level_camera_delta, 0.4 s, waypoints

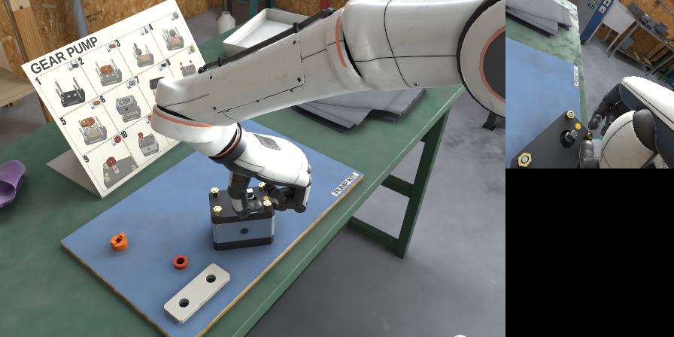R 25 609 612, 0 100 0, 91 0 41, 9, tips 25 44 155, 25 89 157, 9 62 105, -14 57 94, -30 55 85. Base. Camera 708, 0 64 77, 100 0 0

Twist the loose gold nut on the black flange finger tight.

R502499500501446500501t500500500i500500500m500500500r500500500l500500500 B500500500
